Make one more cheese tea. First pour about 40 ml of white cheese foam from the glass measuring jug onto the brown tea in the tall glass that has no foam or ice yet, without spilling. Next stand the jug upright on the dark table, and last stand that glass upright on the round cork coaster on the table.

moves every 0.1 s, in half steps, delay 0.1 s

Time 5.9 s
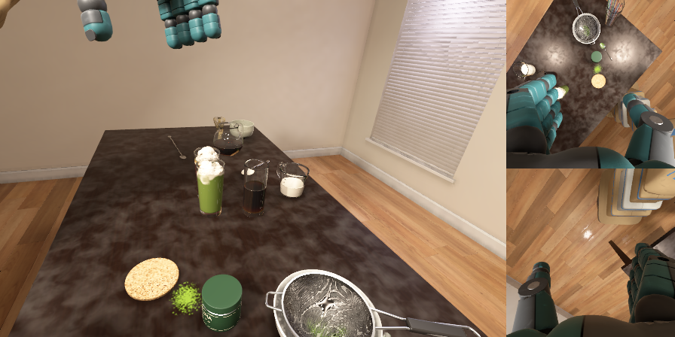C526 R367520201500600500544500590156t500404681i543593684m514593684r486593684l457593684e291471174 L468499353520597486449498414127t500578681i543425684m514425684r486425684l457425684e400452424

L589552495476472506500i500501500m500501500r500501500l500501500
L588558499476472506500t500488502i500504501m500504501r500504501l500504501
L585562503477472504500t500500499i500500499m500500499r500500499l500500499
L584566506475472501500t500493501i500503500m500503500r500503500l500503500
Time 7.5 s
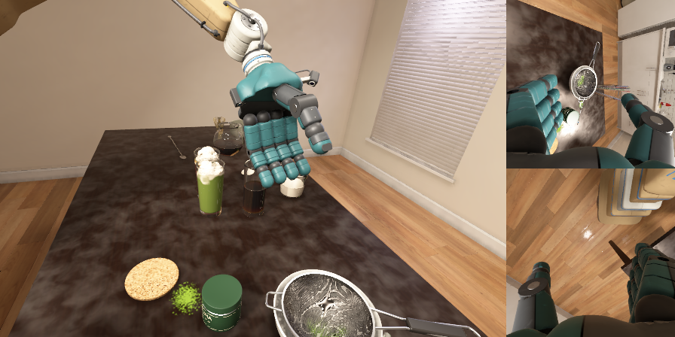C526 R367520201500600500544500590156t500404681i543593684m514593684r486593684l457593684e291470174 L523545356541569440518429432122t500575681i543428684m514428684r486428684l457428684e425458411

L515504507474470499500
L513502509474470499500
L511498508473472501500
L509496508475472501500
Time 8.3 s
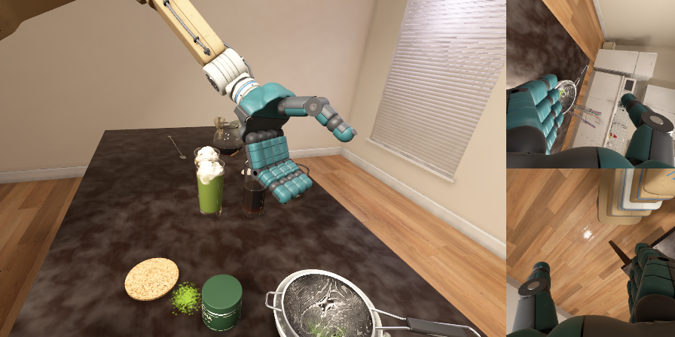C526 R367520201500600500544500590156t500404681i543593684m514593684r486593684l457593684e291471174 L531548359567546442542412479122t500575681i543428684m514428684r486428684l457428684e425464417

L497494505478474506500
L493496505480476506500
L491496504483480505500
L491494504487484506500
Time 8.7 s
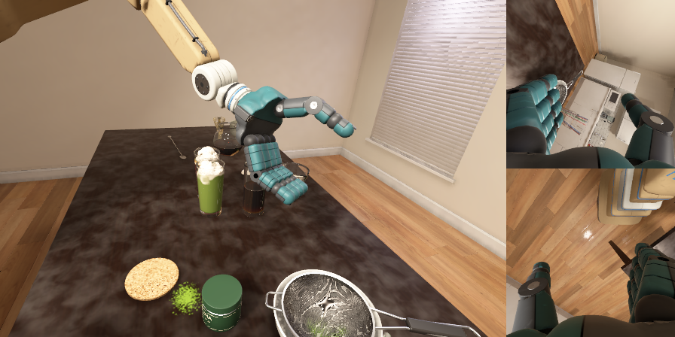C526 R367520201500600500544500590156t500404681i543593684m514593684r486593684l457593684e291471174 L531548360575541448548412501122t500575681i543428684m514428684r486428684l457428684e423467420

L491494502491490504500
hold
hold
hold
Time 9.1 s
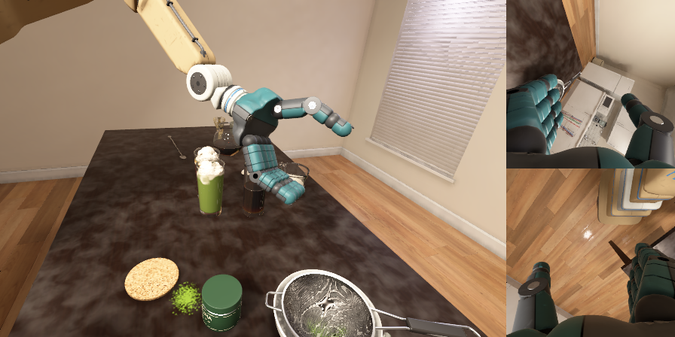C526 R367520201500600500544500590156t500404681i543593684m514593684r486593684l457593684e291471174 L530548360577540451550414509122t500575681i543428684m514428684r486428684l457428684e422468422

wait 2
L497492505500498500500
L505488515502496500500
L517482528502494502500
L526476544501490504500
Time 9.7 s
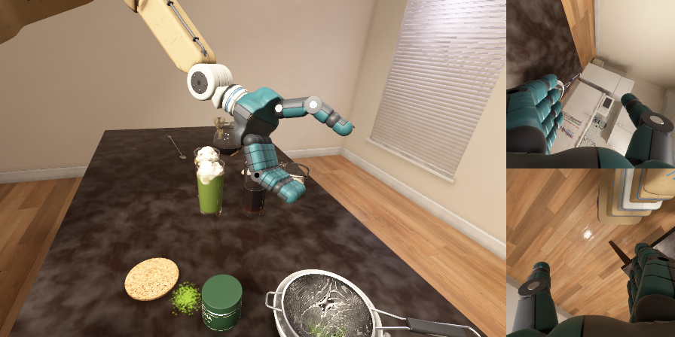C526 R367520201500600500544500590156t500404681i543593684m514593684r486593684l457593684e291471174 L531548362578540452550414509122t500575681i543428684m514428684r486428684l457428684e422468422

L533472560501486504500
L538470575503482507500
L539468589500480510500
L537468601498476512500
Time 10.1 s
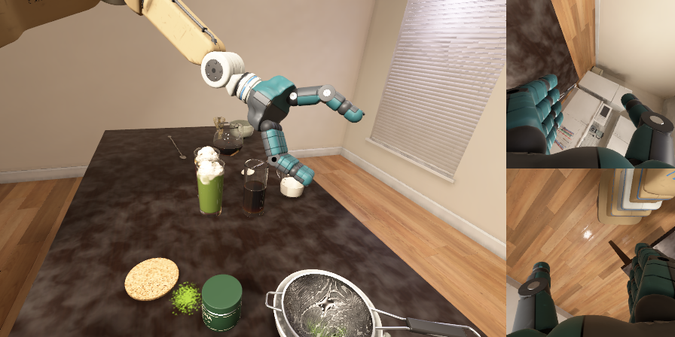C526 R367520201500600500544500590156t500404681i543593684m514593684r486593684l457593684e291471174 L540544374580544460553416513122t500575681i543428684m514428684r486428684l457428684e420472426

L533472613497472516500
L523478619494470519500
L513486621490470520500
L501498620487468524500
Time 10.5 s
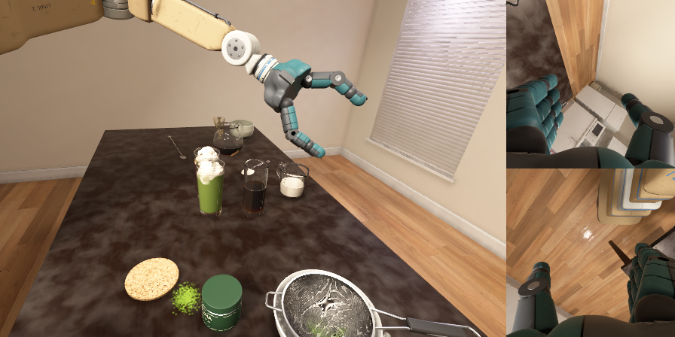C526 R367520201500600500544500590156t500404681i543593684m514593684r486593684l457593684e291471174 L548540397580553473559424526122t500575681i543428684m514428684r486428684l457428684e417480432

L490512612484468527500
L478522600482470529500
L469534586478472530500
L462540570477476532500
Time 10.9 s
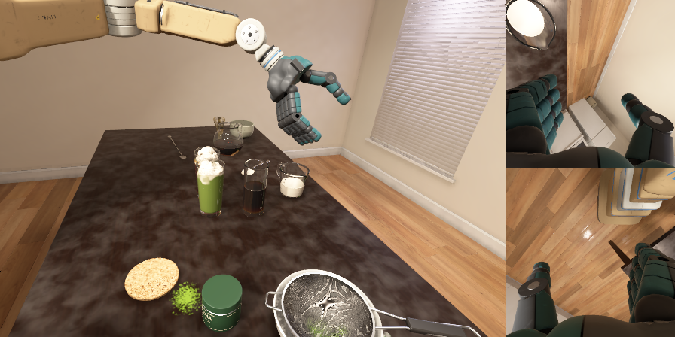C526 R368520201500600500544500590156t500404681i543593684m514593684r486593684l457593684e291471174 L548543421572567482565442548122t500575681i543428684m514428684r486428684l457428684e417490435

L457546551477480532500
L457546534478482530500
L459542520478486528500
L462536509481490525500
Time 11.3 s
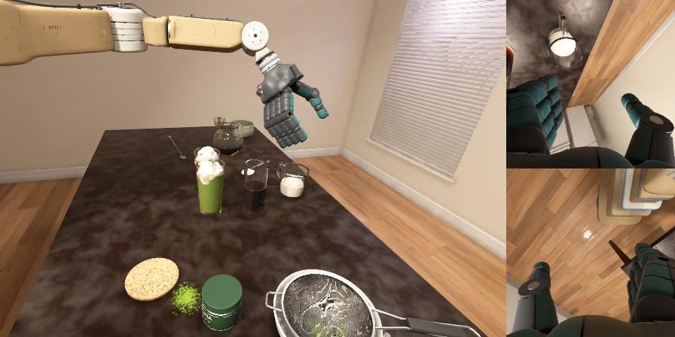C526 R368519201500600500544500590156t500404681i543593684m514593684r486593684l457593684e291471174 L540553433558579479568468566122t500575681i543428684m514428684r486428684l457428684e419500435

L467530502486492520500
L474520499489494514500
L480510496492498511500
L488504498
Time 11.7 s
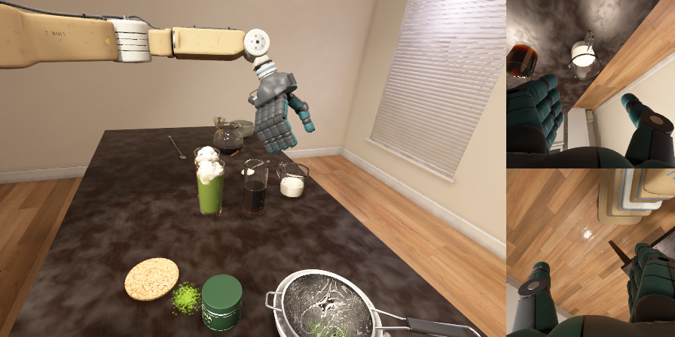C526 R368520201500600500544500590156t500404681i543593684m514593684r486593684l457593684e291471174 L534560434547584472567487573122t500575681i543428684m514428684r486428684l457428684e421506434

L494498499
hold
hold
hold
hold
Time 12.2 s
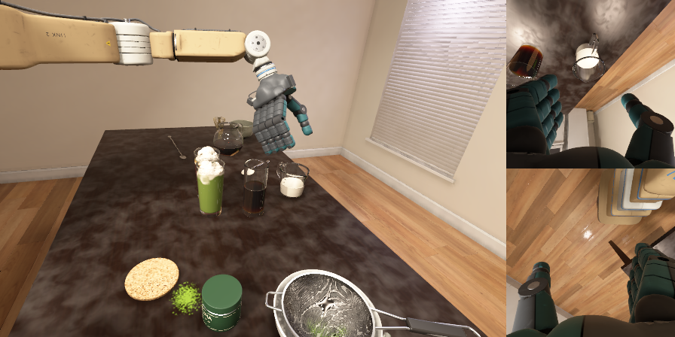C526 R368520201500600500544500590156t500404681i543593684m514593684r486593684l457593684e291471174 L533562433545584471567490573122t500575681i543428684m514428684r486428684l457428684e422507433

L492492498
hold
L492492498
hold
hold
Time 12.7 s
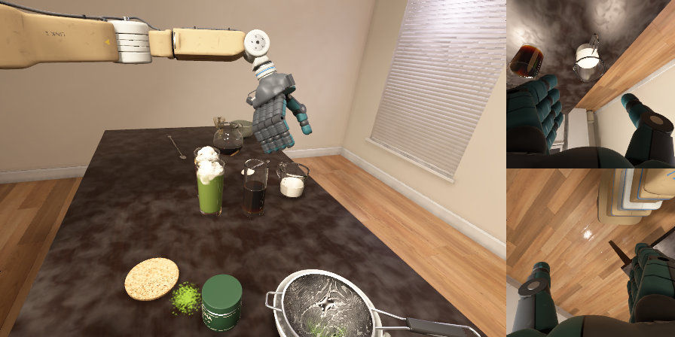C526 R367520201500600500544500590156t500404681i543593684m514593684r486593684l457593684e291471174 L532561433545584471567490573122t500575681i543428684m514428684r486428684l457428684e421506434

hold
L498514500
L500536500
L504560501500498500500
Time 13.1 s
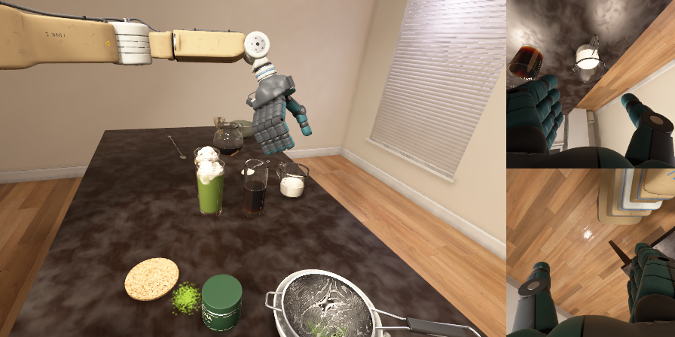C526 R367520201500600500544500590156t500404681i543593684m514593684r486593684l457593684e291471174 L532563433545584471567490573122t500575681i543428684m514428684r486428684l457428684e422507433

L506572499
L507578497
L509574498
L507564495
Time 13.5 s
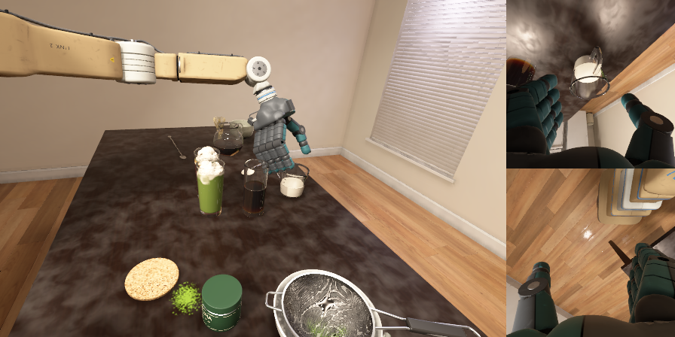C526 R368519201500600500544500590156t500404681i543593684m514593684r486593684l457593684e291471174 L535580434545584471567490574122t500575681i543428684m514428684r486428684l457428684e424519431

L504552493
L501538494
L500524498
L500508498
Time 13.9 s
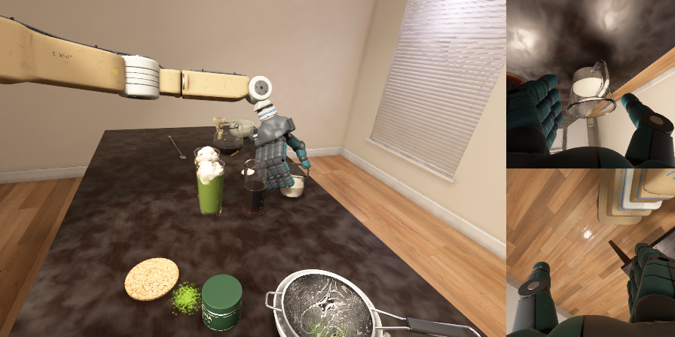C526 R368519201500600500544500590156t500404681i543593684m514593684r486593684l457593684e291471174 L536591433545584471567490574122t500575681i543428684m514428684r486428684l457428684e427527426

hold
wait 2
Lt500498500i500502500m500502500r500502500l500502500
Lt500493500i500508500m500508500r500508500l500508500
Lt500489500i500511500m500511500r500511500l500511500
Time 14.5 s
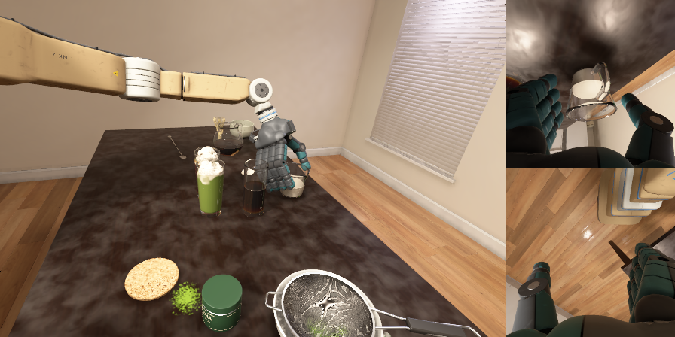C526 R368520201500600500544500590156t500404681i543593684m514593684r486593684l457593684e291471174 L536592433545584471567490574121t500575681i543428684m514428684r486428684l457428684e428528426

Lt500489500i500511500m500511500r500511500l500511500
Lt500489500i500511500m500511500r500511500l500511500
Lt500489500i500512500m500512500r500512500l500512500
Lt500489500i500512500m500512500r500512500l500512500
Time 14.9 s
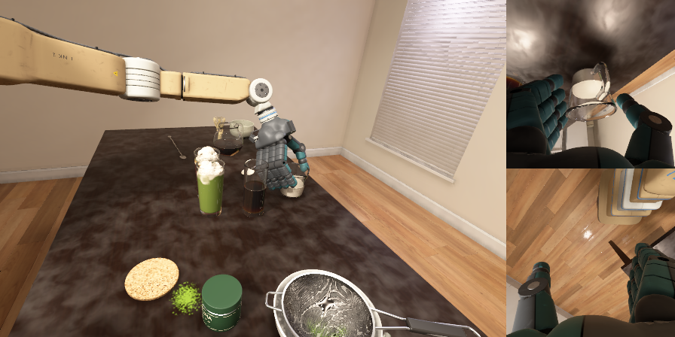C526 R368520201500600500544500590156t500404681i543593684m514593684r486593684l457593684e291471174 L537592433545584471566490574098t500564681i543441684m514441684r486441684l457441684e428528426

Lt500489500i500511500m500511500r500511500l500511500
Lt500489500i500505500m500505500r500500499l500505500
Lt500501500i500505500m500499500r500498500l500505500
Lt500496499i500502499m500502499r500502499l500502499
Lt500486498i500507499m500507499r500507499l500507499
Lt500475497i500511499m500511499r500511499l500511499
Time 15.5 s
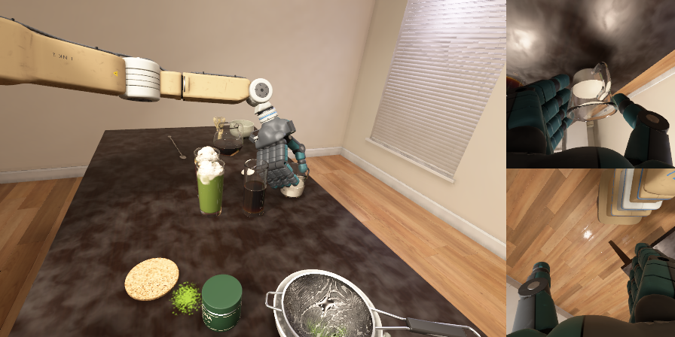C526 R368520201500600500544500590156t500404681i543593684m514593684r486593684l457593684e291471174 L536592432545584471566490574080t500557681i543451684m514451684r486451684l457451684e428528426

Lt500473496i500512499m500512499r500512499l500512499
Lt500473496i500513499m500513499r500513499l500513499
hold
hold
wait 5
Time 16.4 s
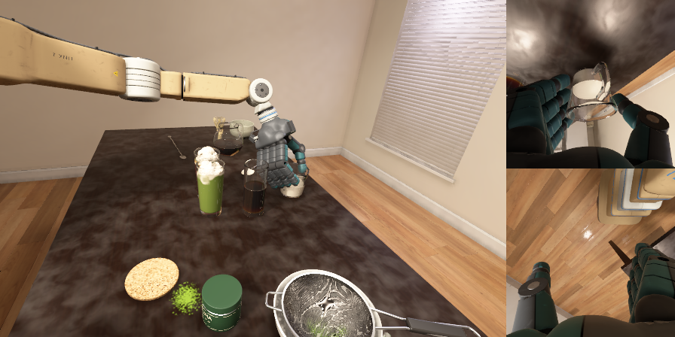C526 R368519201500600500544500590156t500404681i543593684m514593684r486593684l457593684e291471174 L536592433545584471566490574077t500555680i543452684m514452684r486452684l457452684e428528425

R491496496 L496492499
R490490498e489468514 L496484499e505494495
R490478498e482434531 L496472499e505482495
R488468498e480416539 L496458499e505470493
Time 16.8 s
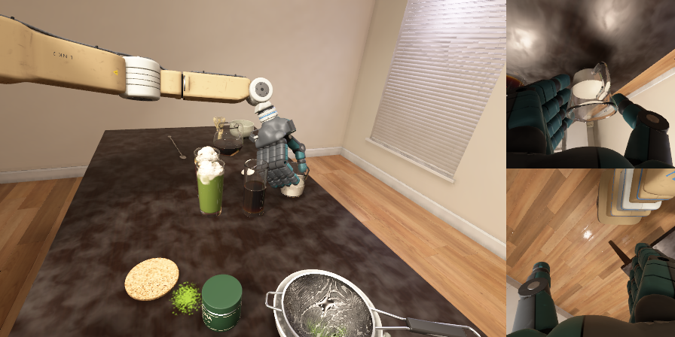C526 R368518201500600500544500590156t500404681i543593684m514593684r486593684l457593684e290468176 L537591432545584471566490574077t500555680i543452684m514452684r486452684l457452684e428527426

R491458496e482408541 L494450499e505464493
R491450496e485402546 L496440499e505458495
R493450496e490410541 L496442499e507458493
R492454498e493420533 L496448499e508460491
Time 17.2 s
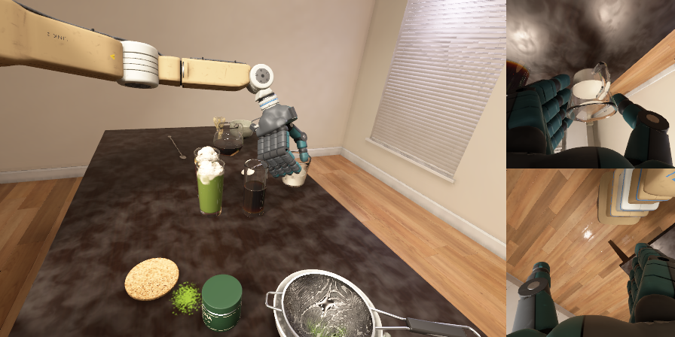C526 R367510201500600500544500590156t500404681i543593684m514593684r486593684l457593684e286450184 L536582433545584471566490574077t500555680i543452684m514452684r486452684l457452684e428519426

R493458496e497426528 L496454497e508462491
R493456496e497428526 L496452497e508462491
R492456498e499432524 L494450499e505462493
R492458498e500434522 L494452499e505462493
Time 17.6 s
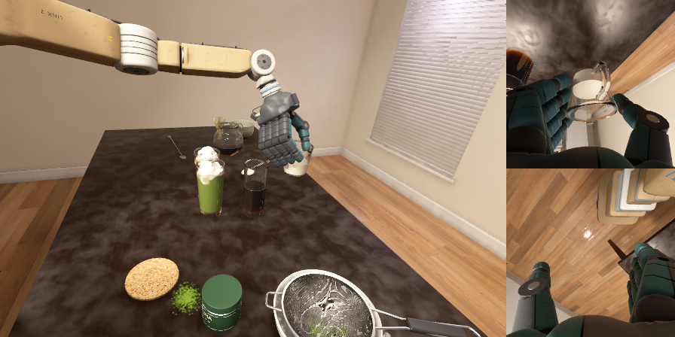C526 R367499201500600500544500590156t500404681i543593684m514593684r486593684l457593684e285436188 L537572433545584471566490574077t500555680i543452684m514452684r486452684l457452684e428510425

R493460496e500434520 L494452499e508462491
R493456496e502432523 L496450499e508460491
R493458496e502436521 L496452499e508462491
R492462498e503440517 L494456499e508464491
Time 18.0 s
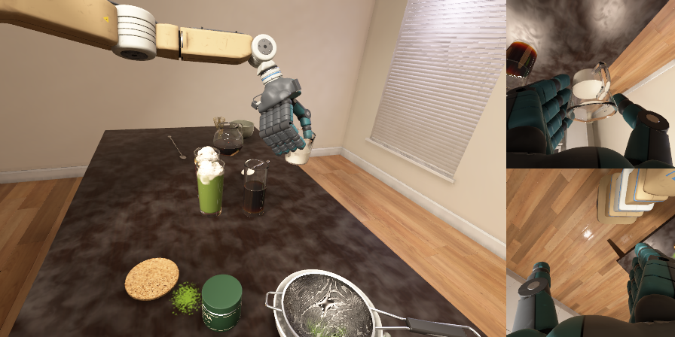C526 R367490201500600500544500590156t500404681i543593684m514593684r486593684l457593684e284424191 L537563433545584471566490574077t500555680i543452684m514452684r486452684l457452684e428501425

R492460498e503440517 L494456499e508464491
R490458498e502438519 L496452499e508462491
R490458498e503440517 L496452499e508462491
R493458496e505438517 L494452499e507462493
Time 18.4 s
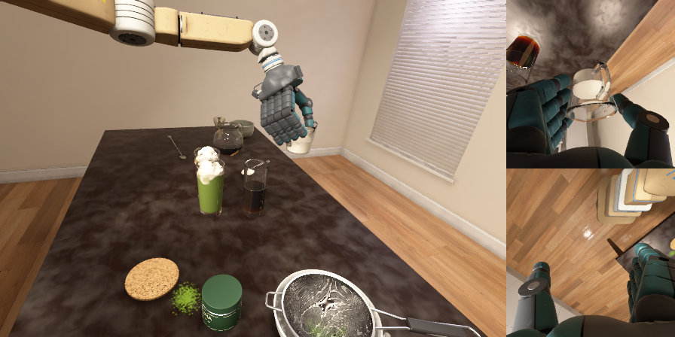C526 R367482201500600500544500590156t500404681i543593684m514593684r486593684l457593684e284414192 L537554433545584471566490574077t500555680i543452684m514452684r486452684l457452684e428493425

R493458496e505438517 L495452497e507460493
R493458496e505438517 L495452497e508460491
R492458498e505440517 L496452499e508460491
R492460498e505442515 L496454499e510462492
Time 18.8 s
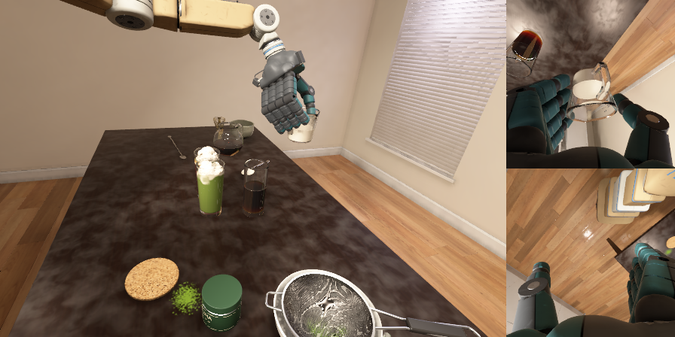C526 R367473201500600500544500590156t500404681i543593684m514593684r486593684l457593684e284404193 L536546433545584471566490574077t500555680i543452684m514452684r486452684l457452684e428484425

R490468498e505448507 L494462499e510466490
R491480496e505460505 L495474497e508476489
R493490496
hold
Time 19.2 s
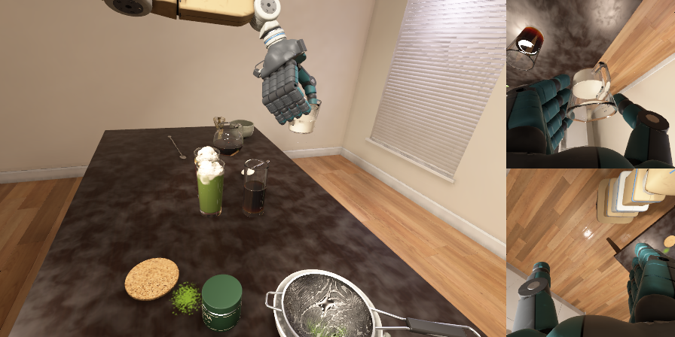C526 R367467201500600500544500590156t500404681i543593684m514593684r486593684l457593684e284396193 L537540433545584471566490574077t500555680i543452684m514452684r486452684l457452684e428477424

hold
R490496498
hold
L492490498502500500500
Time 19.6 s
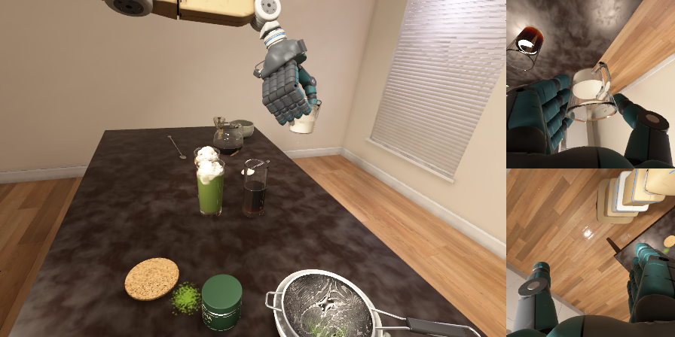C526 R368467201500600500544500590156t500404681i543593684m514593684r486593684l457593684e284396193 L537540433545584471566490574077t500555680i543452684m514452684r486452684l457452684e428477424

L489492496505502503500
L485496493511502506500
L480500486516506509500
L473502482522508513500
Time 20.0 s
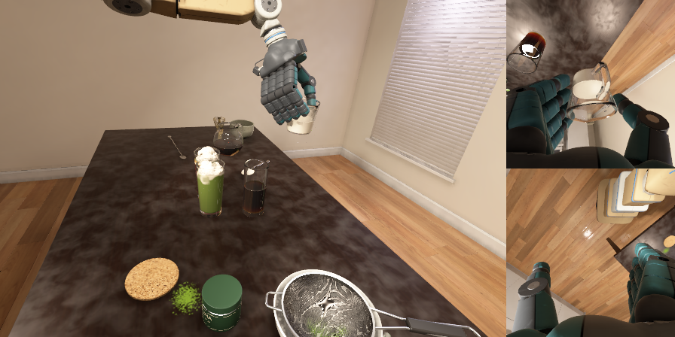C526 R368467201500600500544500590156t500404681i543593684m514593684r486593684l457593684e284396193 L535540432542587475568488572077t500555680i543452684m514452684r486452684l457452684e428477425

L469502480526510513500
L467502481528512514500
L467504481529516516500
L467504479529516516500
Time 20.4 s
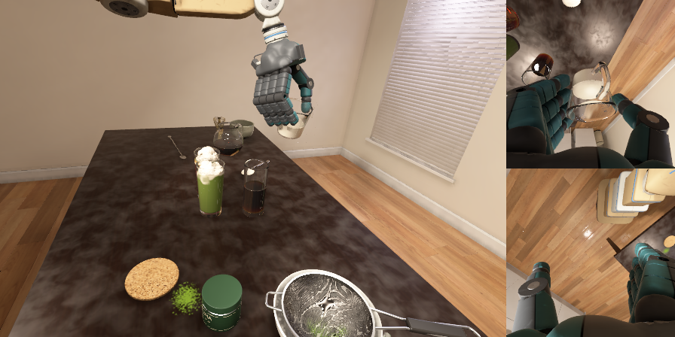C526 R367467201500600500544500590156t500404681i543593684m514593684r486593684l457593684e284396193 L529543429531595491575482563077t500555680i543452684m514452684r486452684l457452684e425478426

L467504479528516514500
L467506481528516512500
L467506481529518510500
L465506479531518510500
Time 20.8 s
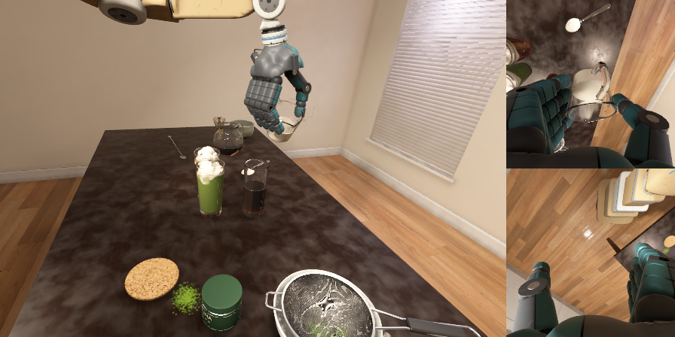C526 R368467201500600500544500590156t500404681i543593684m514593684r486593684l457593684e284396193 L523545425523597506583477551077t500555680i543452684m514452684r486452684l457452684e425481425

L463508480531518510500
L463510480531516508500
L463510480531516506500
L463510480529516506500
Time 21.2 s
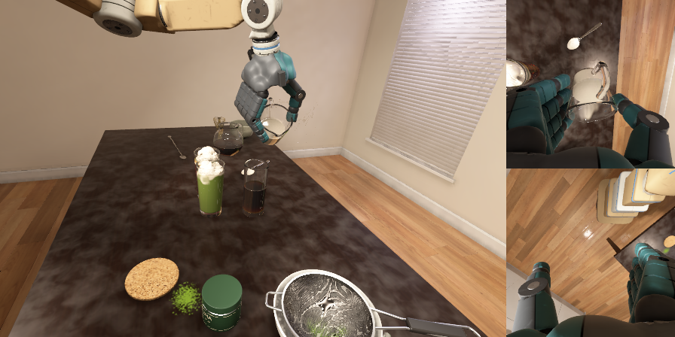C526 R367467201500600500544500590156t500404681i543593684m514593684r486593684l457593684e284396193 L515548421519594529591472531077t500555680i543452684m514452684r486452684l457452684e423488423

L465508483529514506500
L467508483530512504500
L471508484524510503500
L474506487520506502500
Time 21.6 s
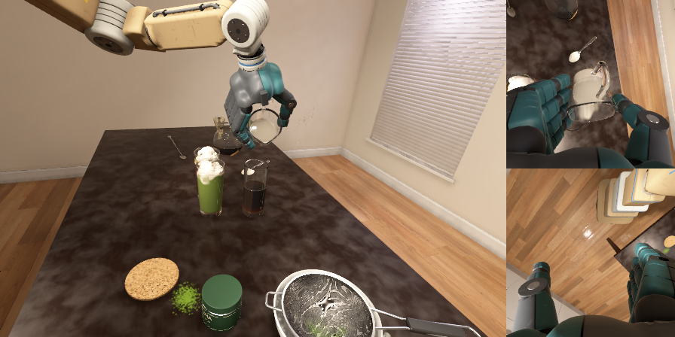C526 R367467201500600500544500590156t500404681i543593684m514593684r486593684l457593684e284395193 L509551418520586546594470515077t500555680i543452684m514452684r486452684l457452684e419498420

L479502492516504501500
L485500493512502500500
L491498496
L495496497502500500500
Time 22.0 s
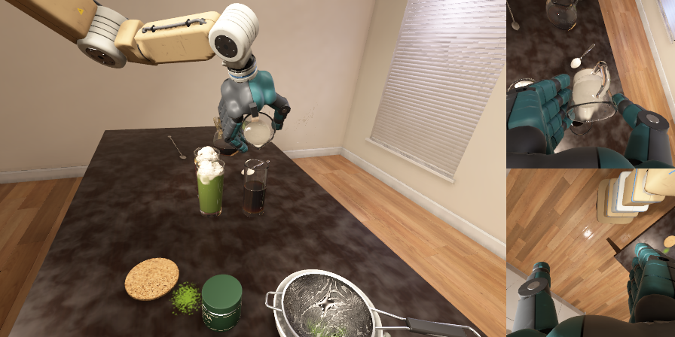C526 R367467201500600500544500590156t500404681i543593684m514593684r486593684l457593684e284395193 L505553417521581554595470509077t500555680i543452684m514452684r486452684l457452684e417505416

L496494499502500500500
hold
hold
hold
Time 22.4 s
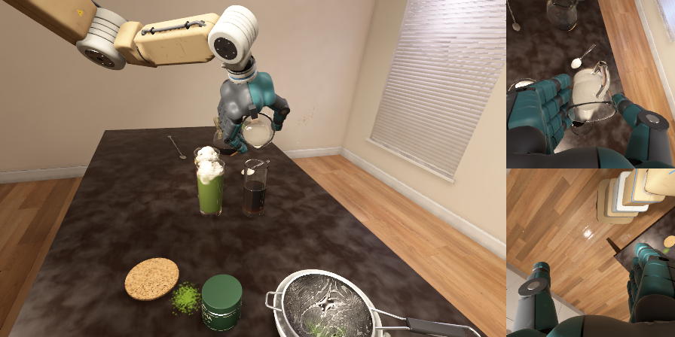C526 R367467201500600500544500590156t500404681i543593684m514593684r486593684l457593684e284395193 L505553417521581555595470508077t500555680i543452684m514452684r486452684l457452684e417505416

hold
L498494500
hold
L498494500
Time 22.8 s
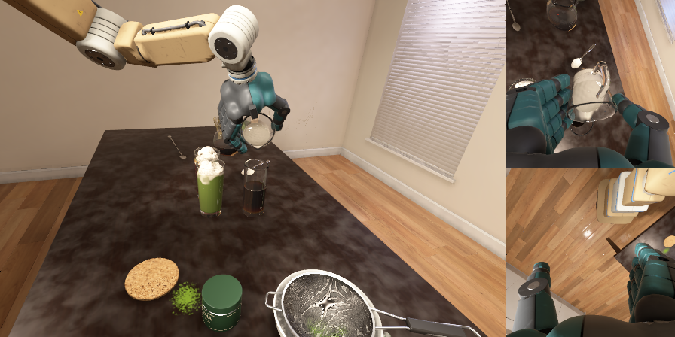C526 R367467201500600500544500590156t500404681i543593684m514593684r486593684l457593684e284395193 L505553417521581555595470509077t500555680i543452684m514452684r486452684l457452684e417505416

hold
hold
hold
hold
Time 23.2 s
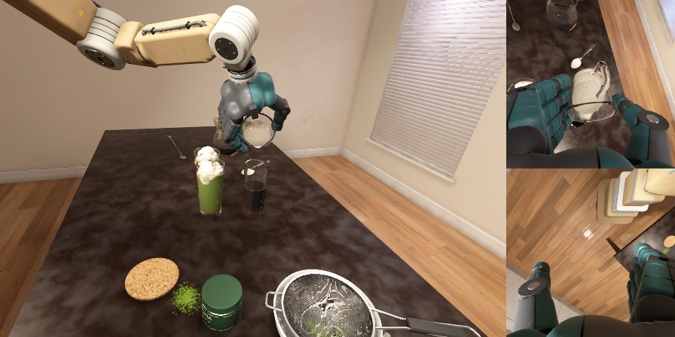C526 R367467201500600500544500590156t500404681i543593684m514593684r486593684l457593684e284395193 L505553417521581555595470509077t500555680i543452684m514452684r486452684l457452684e417505416

hold
hold
hold
hold
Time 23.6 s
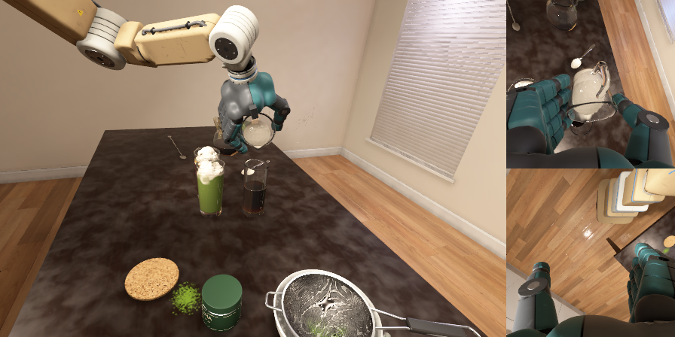C526 R367467201500600500544500590156t500404681i543593684m514593684r486593684l457593684e284395193 L505553417521581555595470509077t500555680i543452684m514452684r486452684l457452684e417505416

hold
hold
hold
hold
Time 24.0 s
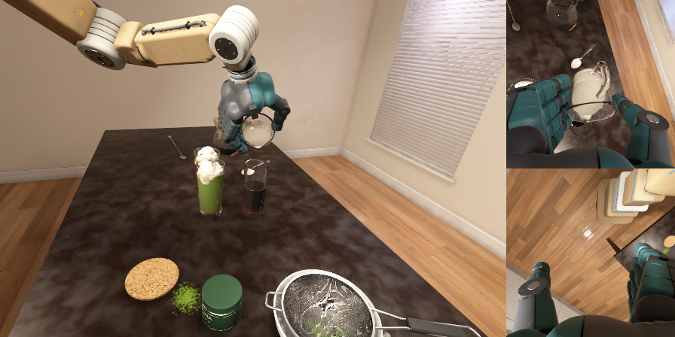C526 R367467201500600500544500590156t500404681i543593684m514593684r486593684l457593684e284395193 L505553417521581555595470509077t500555680i543452684m514452684r486452684l457452684e417505416

hold
hold
hold
L497494495508500500500
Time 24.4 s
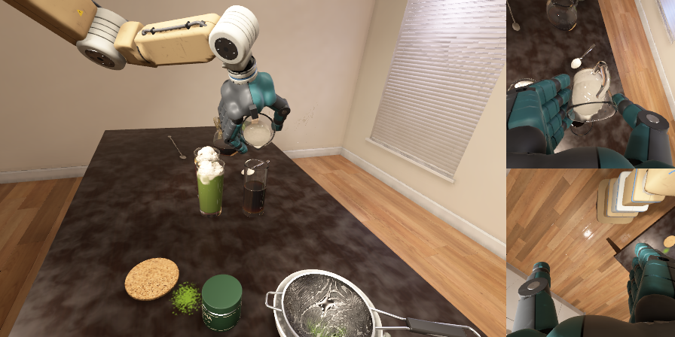C526 R367467201500600500544500590156t500404681i543593684m514593684r486593684l457593684e284395193 L505553417521581555595470509077t500555680i543452684m514452684r486452684l457452684e417505416

L498494489516500499500
L497494483524500501500
L498494477532502502500
L499498473536502501500
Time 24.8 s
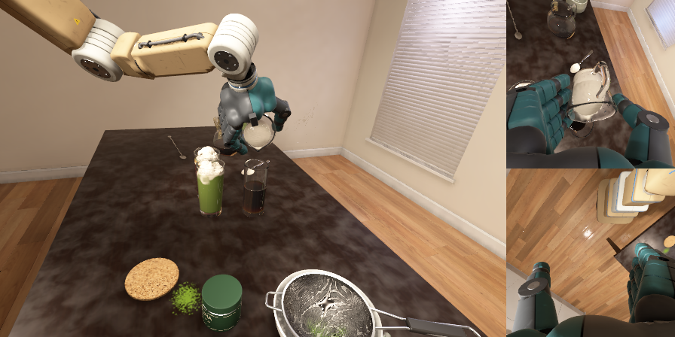C526 R367467201500600500544500590156t500404681i543593684m514593684r486593684l457593684e284395193 L505553415520573565595470504077t500555680i543452684m514452684r486452684l457452684e417511409

L499498473538500501500
L497498473538500501500
L497496473537500499500
L496496479533500500500
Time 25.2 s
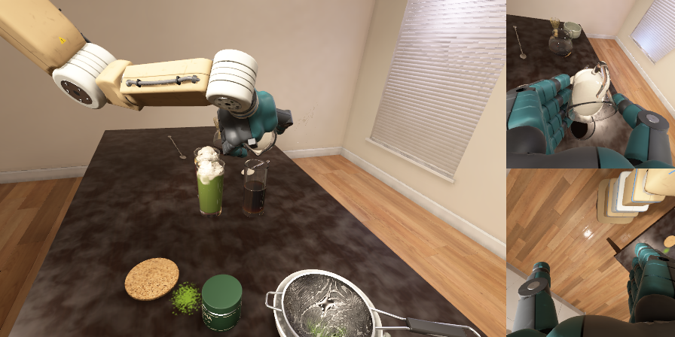C526 R367467201500600500544500590156t500404681i543593684m514593684r486593684l457593684e284395194 L506554410520554582596472496077t500555680i543452684m514452684r486452684l457452684e417522392

L497496485527500499500
L498496491520500500500
L497496493514500501500
hold
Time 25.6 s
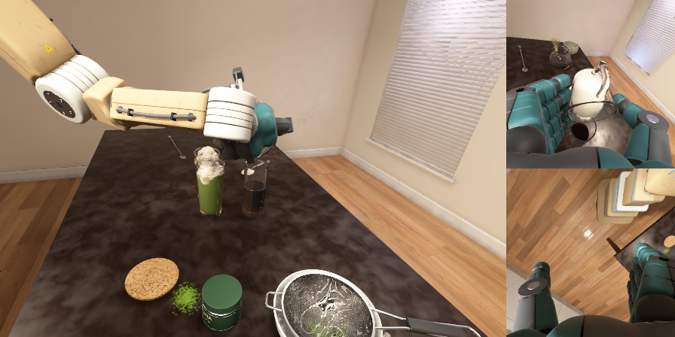C526 R367467201500600500544500590156t500404681i543593684m514593684r486593684l457593684e284395194 L506553407519539590596473491077t500554680i543452684m514452684r486452684l457452684e417527381

L498496498502500498500
hold
hold
hold
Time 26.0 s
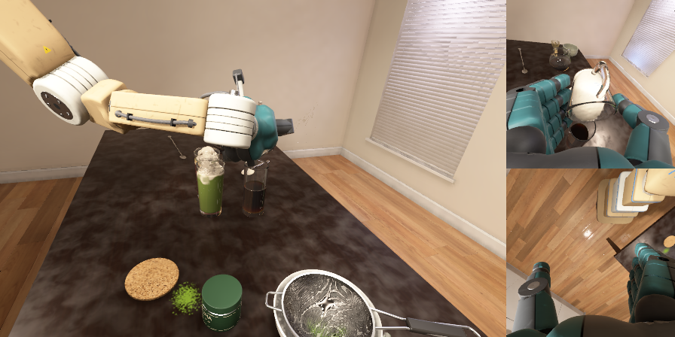C526 R367467201500600500544500590156t500404681i543593684m514593684r486593684l457593684e284395194 L506554407520537591596473490077t500554680i543452684m514452684r486452684l457452684e417527379

hold
L496494499504500501500
L496496499
L496496499504500501500
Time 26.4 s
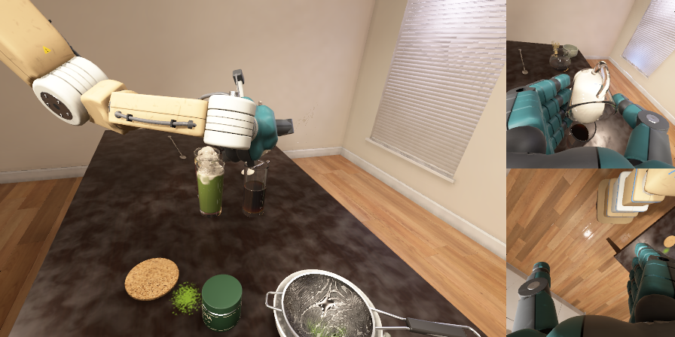C526 R367467201500600500544500590156t500404681i543593684m514593684r486593684l457593684e284395194 L506554407519536591596474490077t500554680i543452684m514452684r486452684l457452684e417527379

hold
hold
hold
hold
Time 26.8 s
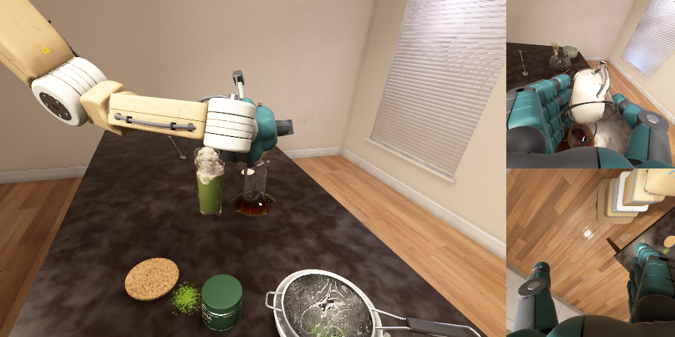C526 R367467201500600500544500590156t500404681i543593684m514593684r486593684l457593684e284395194 L506554407519535592596474490077t500554680i543452684m514452684r486452684l457452684e416528378

L496496497504500499500
L497496495506500499500
hold
hold
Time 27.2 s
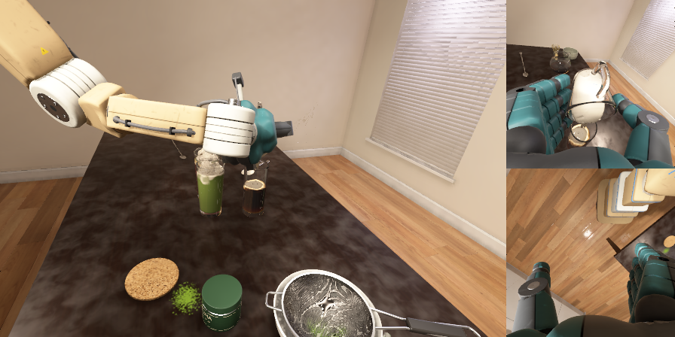C526 R367467201500600500544500590156t500404681i543593684m514593684r486593684l457593684e284395194 L506554406519533593596474489077t500554680i543452684m514452684r486452684l457452684e416528377

hold
hold
hold
L498494502
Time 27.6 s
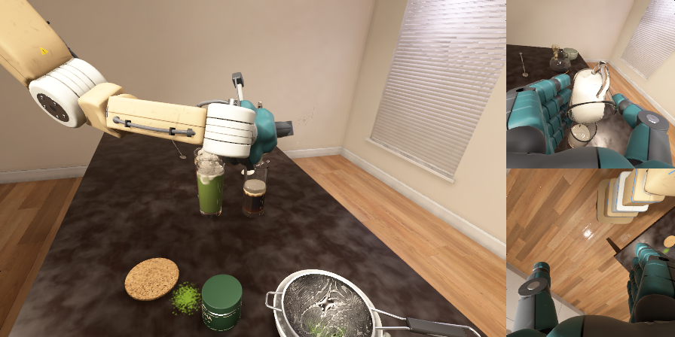C526 R367467201500600500544500590156t500404681i543593684m514593684r486593684l457593684e284395194 L506554406519533592596474489077t500554680i543452684m514452684r486452684l457452684e416528377

hold
hold
hold
hold
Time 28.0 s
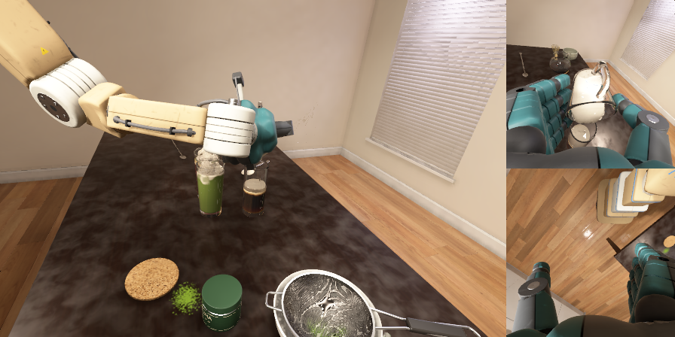C526 R367467201500600500544500590156t500404681i543593684m514593684r486593684l457593684e284395194 L506554406519533592596474489077t500554680i543452684m514452684r486452684l457452684e416528377

hold
hold
hold
hold
